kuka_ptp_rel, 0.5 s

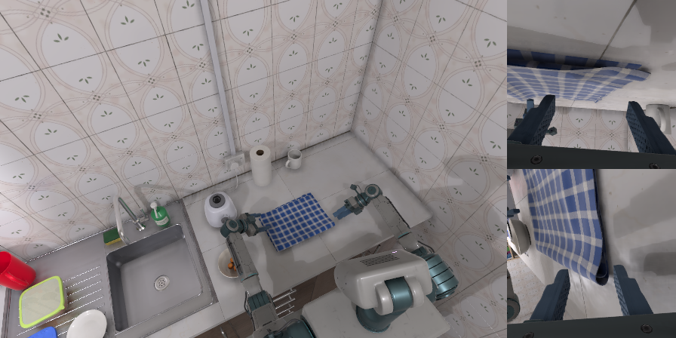R joints 12 31 80 88 -91 3, 540 -326 905, 8 83 -55, -5 -54 -84, 45. L joints 30 -4 66 54 -86 99, 676 29 915, 11 -84 -54, 99 12 1, 74. Torso joints 857. Camera -10 277 2236, 60 -20 -77, -41 -91 -8

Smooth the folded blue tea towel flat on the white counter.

R: PTP_REL {A1 -0.25, A2 -0.01, A3 0.18, A4 0.05, A5 -0.17, A6 -0.28}
R: GRIP(40.3)
L: PTP_REL {A1 -0.02, A2 0.02, A3 -0.22, A4 0.09, A5 -0.02, A6 0.82}
L: GRIP(79.1)
